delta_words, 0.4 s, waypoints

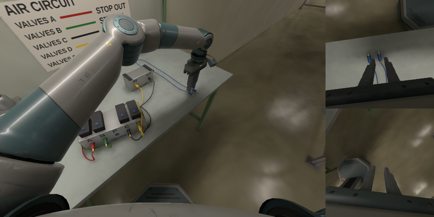R 479 262 205, 0 100 0, 97 0 -25, 29. L 163 470 541, 0 100 0, -73 0 -69, 29. Base. Camera 1319, 0 77 63, 100 0 0

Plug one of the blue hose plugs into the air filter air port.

R right 0 L left 1 down 35 away 1 ccw 1 B500500500
